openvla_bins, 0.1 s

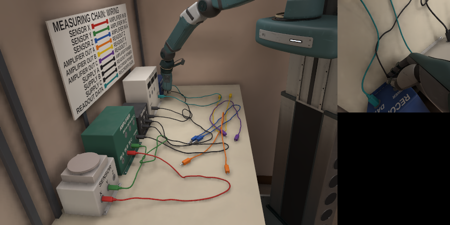R -8 -131 1457, -6 28 96, -6 96 -28, 5, tips 17 40 124, 23 59 127, 3 60 127. Base. Camera 567, -9 -89 -44

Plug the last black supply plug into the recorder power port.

128 128 128 128 128 128 0 126 111 134 130 140 132 129 138 132 128 128 128
